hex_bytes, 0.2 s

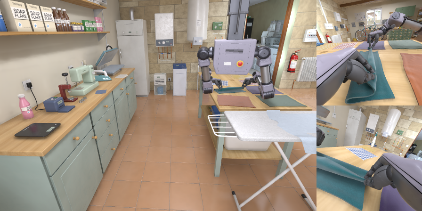R 916 589 1843, -36 89 29, -7 -34 94, 0, tips 15 38 125, 21 51 126, 5 45 63, -12 43 56, -28 40 51. L 667 589 1832, 38 81 -45, -91 24 -34, 0, tips 15 -38 125, 21 -53 126, 5 -45 63, -12 -43 55, -28 -40 51. Base. Camera 1459, -2 39 92, 100 4 0

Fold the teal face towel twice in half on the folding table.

7C276B8817E07FB7F1FEA8008008008008008008008008008008008008008008007E98388BB8197E181BFFF800800800800800800800800800800800800800800800800800800
